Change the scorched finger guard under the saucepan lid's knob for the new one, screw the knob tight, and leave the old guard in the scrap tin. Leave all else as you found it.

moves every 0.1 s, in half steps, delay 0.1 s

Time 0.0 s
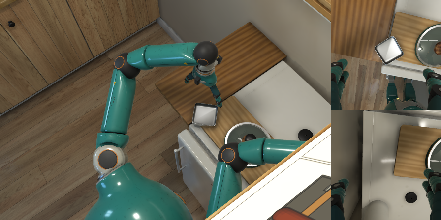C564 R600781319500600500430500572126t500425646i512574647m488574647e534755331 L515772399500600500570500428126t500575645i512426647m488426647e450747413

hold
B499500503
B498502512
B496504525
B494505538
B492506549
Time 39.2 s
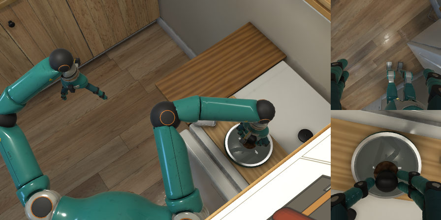C564 R558801363500600500433500574040t500471645i512528646m488528647e484733357 L406772399500600500599500490126t500575645i512426647m488426647e347747368

R498500501500614500500e496534515
R499502498500614500500e498536516
R500500500500614500500e497534514
R498500501500614500500e499534513
R498500501500614500500e501534513
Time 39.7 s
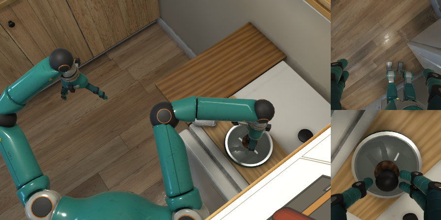C564 R558801363500600500531500595045t500468645i512531646m488531647e483742361 L406772399500600500599500490126t500575645i512426647m488426647e347747368

R500500500502614499500e502530510
R500502500502616499500e502530510
R501500502501614502500e502528510
R501500502501614502500e504526509
R500502500500614500500e501528508
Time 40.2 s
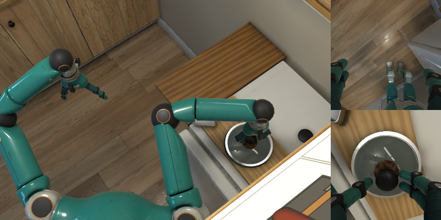C564 R557801363500600500598500520045t500468645i512531646m488531647e483750364 L406771399500600500599500490126t500575645i512426647m488426647e347747368

R500498500500614500500e503526507
R500500500500614500500e505526507
R501500502500614500500e505522507
R501500502500614500500e500500500
R503498501500614500500e502492499
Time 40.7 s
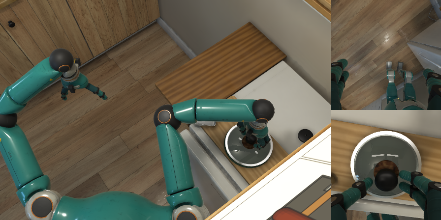C564 R557801363500600500566500425045t500468645i512531646m488531647e484757366 L406772399500600500599500490126t500575645i512426647m488426647e347747368

R502502499500614500500e503506503
R502502499500616500500e500500500
R501500502500614500500e499492498
R500498500500614500500e501504502
R500502500500614500500e501504502
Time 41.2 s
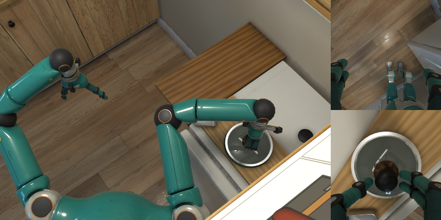C564 R558801364500600500467500406045t500468645i512531646m488531647e484756366 L406771399500600500599500490126t500575645i512426647m488426647e347747368

R502500499500614500500e499494498
R502498499500606500500t500503500i500496500m500496500
R499502498500568500500t500511500i500489500m500488500
R500502500500526500500i500489500m500489500
Rt500506499i500496499m500495499
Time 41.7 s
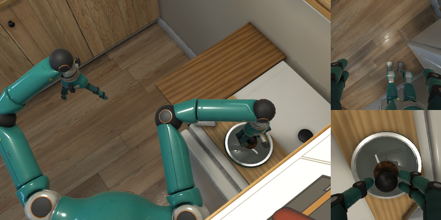C564 R558801364500600500405500469039t500472645i512528646m488527647e485758367 L406772399500600500599500490126t500575645i512426647m488426647e347747368

Rt500514495i500491497m500490496
Rt500524490i500483494m500483493
Rt500526489i500481494m500481493
Rt500527489i500479493m500479493
hold
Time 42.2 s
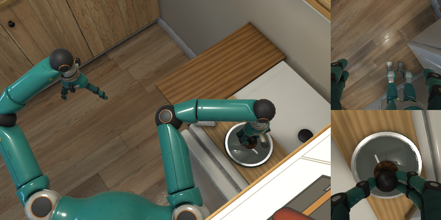C564 R558802364500600500404500471031t500476645i512524646m488523646e485758367 L406772399500600500599500490126t500575645i512426647m488426647e347747368

hold
R498502501500454500500e495488498
R498504501500406500500e493478494
R498504501500386500500e495476493
R498506501500386500500e495478493
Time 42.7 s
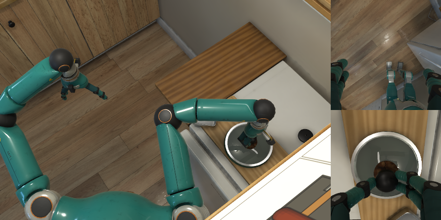C564 R558802364500600500426500433030t500476645i512523646m488523646e484755366 L406772399500600500599500490126t500575645i512426647m488426647e347747368

R498506501500386500500e495478493
R498504501500384500500e494474492
R497504499500384500500e494474492
R497504499500386500500e496474491
R499504498500386500500e498472490
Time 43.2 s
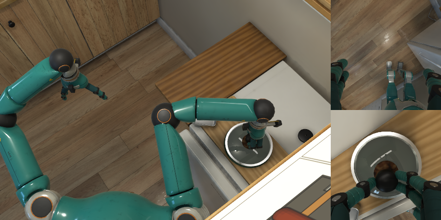C564 R557802364500600500521500402030t500476645i512523646m488523646e483748364 L406772399500600500599500490126t500575645i512426647m488426647e347747368

R499504498500384500500e498472490
R499504498500384500500e499468487
R500504500500386500500e501466487
R500504500500386500500e503468486
R499504498500384500500e504466485
